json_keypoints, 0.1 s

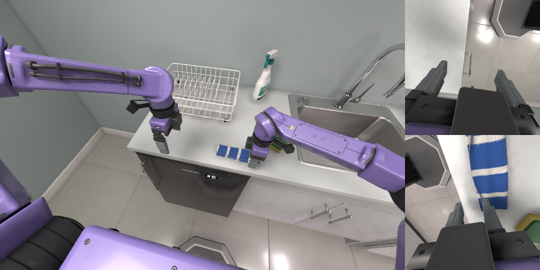R 479 -104 46, -5 0 -100, 100 -6 -5, 38. L 421 199 173, 0 0 -100, -100 4 0, 94. Camera 124 18 599, 61 14 -78, 23 -97 0
{"right": {"points": [484.9, -103.4, 165.8, 449.9, -101.8, 47.4, 508.1, -105.2, 44.5]}, "left": {"points": [420.7, 199.1, 293.1, 363.7, 201.0, 173.1, 477.6, 197.0, 173.1]}}

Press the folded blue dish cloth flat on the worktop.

{"right": {"points": [490.9, -83.4, 168.1, 454.0, -81.6, 50.2, 512.2, -84.2, 46.4]}}
